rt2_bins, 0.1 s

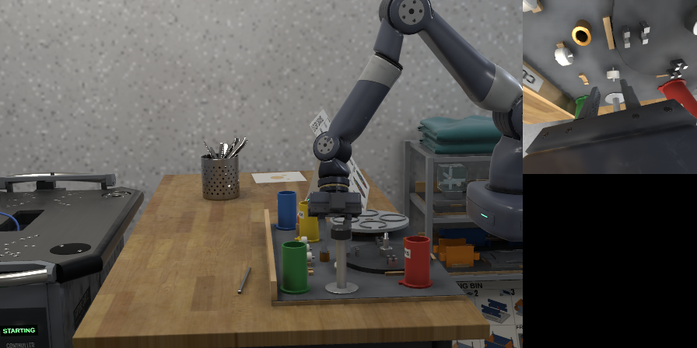R 513 122 63, 5 44 -90, -100 -3 -7, 39. Base. Camera 752 1704 534, -5 -98 -19, -100 6 -3

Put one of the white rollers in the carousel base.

0 126 128 127 131 130 116 174 128 128 128
